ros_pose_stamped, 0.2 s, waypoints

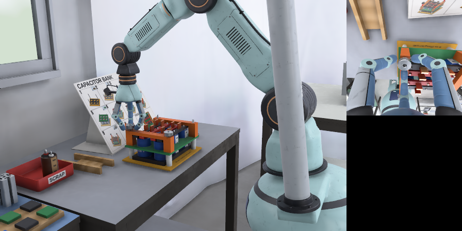R 516 -30 132, 0 0 -100, -46 -89 0, 37, tips 0 -26 146, 23 13 146, -23 13 146. Base. Camera -218 948 493, 48 -84 -26, -87 -49 -2
pose: {position: {x: 0.5157, y: -0.0299, z: 0.1319}, orientation: {x: -0.971, y: 0.237, z: 0.002, w: 0.002}}
gripper: {position: 0.0366}
thumb: {thumb_x: 0.0000, thumb_y: -0.0264, thumb_z: 0.1459}
index: {index_x: 0.0230, index_y: 0.0131, index_z: 0.1462}
middle: {middle_x: -0.0225, middle_y: 0.0130, middle_z: 0.1462}
base: {forward: 0.0000, left: 0.0000, turn_left: 0.000}

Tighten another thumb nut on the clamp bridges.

pose: {position: {x: 0.5161, y: -0.0303, z: 0.1319}, orientation: {x: -1.000, y: -0.016, z: 0.001, w: 0.003}}
gripper: {position: 0.0373}
thumb: {thumb_x: 0.0000, thumb_y: -0.0259, thumb_z: 0.1459}
index: {index_x: 0.0232, index_y: 0.0132, index_z: 0.1462}
middle: {middle_x: -0.0230, middle_y: 0.0130, middle_z: 0.1461}
base: {forward: -0.0001, left: 0.0000, turn_left: 0.000}
